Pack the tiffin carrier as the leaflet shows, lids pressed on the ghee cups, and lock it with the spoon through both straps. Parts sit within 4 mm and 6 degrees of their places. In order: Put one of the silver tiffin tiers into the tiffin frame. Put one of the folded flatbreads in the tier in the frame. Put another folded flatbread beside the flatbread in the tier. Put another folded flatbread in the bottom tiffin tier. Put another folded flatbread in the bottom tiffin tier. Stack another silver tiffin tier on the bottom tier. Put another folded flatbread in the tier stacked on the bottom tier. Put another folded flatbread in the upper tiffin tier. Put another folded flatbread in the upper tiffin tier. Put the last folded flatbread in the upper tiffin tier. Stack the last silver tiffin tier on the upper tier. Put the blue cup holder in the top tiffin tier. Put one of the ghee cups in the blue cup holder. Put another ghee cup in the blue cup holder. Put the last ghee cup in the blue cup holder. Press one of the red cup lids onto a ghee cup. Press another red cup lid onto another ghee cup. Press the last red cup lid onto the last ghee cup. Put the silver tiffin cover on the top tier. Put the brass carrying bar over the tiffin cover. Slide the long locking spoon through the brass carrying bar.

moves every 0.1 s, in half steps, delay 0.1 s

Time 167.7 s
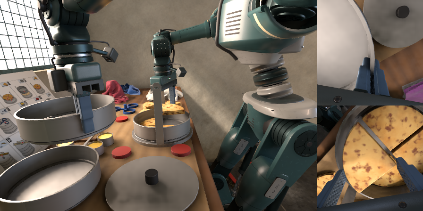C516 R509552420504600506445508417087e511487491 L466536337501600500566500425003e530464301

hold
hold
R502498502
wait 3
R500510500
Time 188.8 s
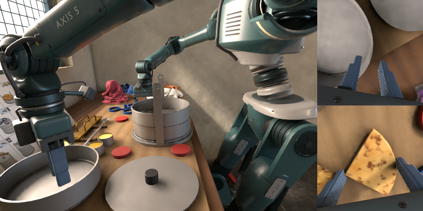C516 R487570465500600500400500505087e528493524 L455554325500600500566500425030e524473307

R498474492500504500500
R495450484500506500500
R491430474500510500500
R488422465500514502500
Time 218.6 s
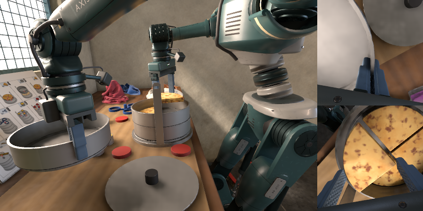C516 R508541420504600506444508417087e510483491 L462548333501600500566499425003e527468304

R502534502
R500542502
R502540502
R500530500
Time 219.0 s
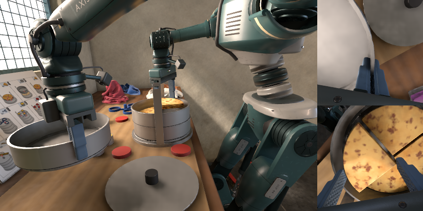C516 R509547420504600506444508417087e511486491 L462548333501600500566499425003e527468304

R502520500
R502512500
R502506500
R500502500500500500514
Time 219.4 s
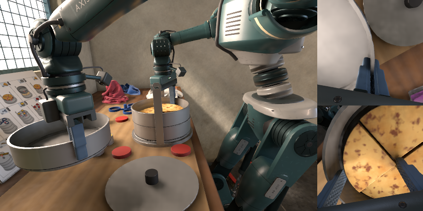C516 R509552420504600506444508417087e511489491 L462548333501600500566499425003e527468304

R500500500500500500504
R500498496498500502500
R497494478492500504500
R496492458486500509500
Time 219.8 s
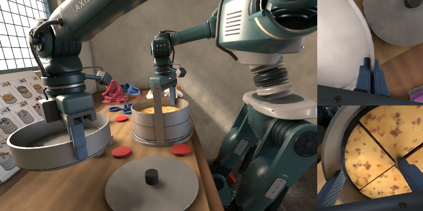C516 R509553420504600506444507417091e511489491 L462548333501600500566499425003e527468304

R496496454487500511500
R498502462488500509500
R497510480
R500514494
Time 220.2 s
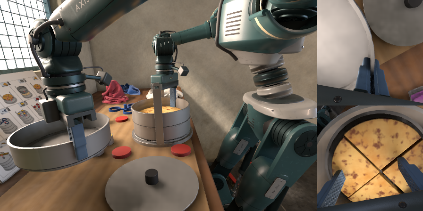C516 R508552411498600497444496417091e510490488 L462548333501600500566499425003e527468304

R502510502
R504504504
R506504506
R506504508498500500500
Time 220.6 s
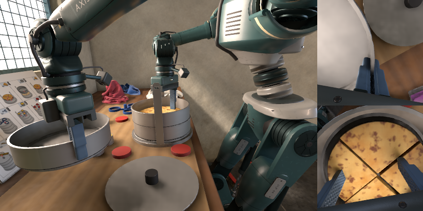C516 R508553411497600496444495417091e511491488 L462548333501600500566500425003e527468304

R504500506
R498492502
R488478505 L500498500
R472464507
